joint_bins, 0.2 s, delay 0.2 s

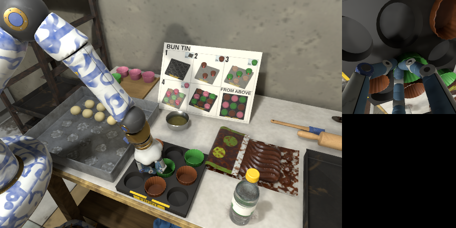R joints 40 39 -17 116 45 19 -53, 346 -370 43, 17 -15 -97, 74 -63 23, 1, tips 0 -12 146, 6 3 146, -5 3 146. Torso joints 556. Base. Camera -77 -647 706, 68 35 -64, 44 -90 -3

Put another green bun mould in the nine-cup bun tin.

128 128 128 128 128 128 128 20 128 122 130 137 133 130 118 134 131 128 128 128 128
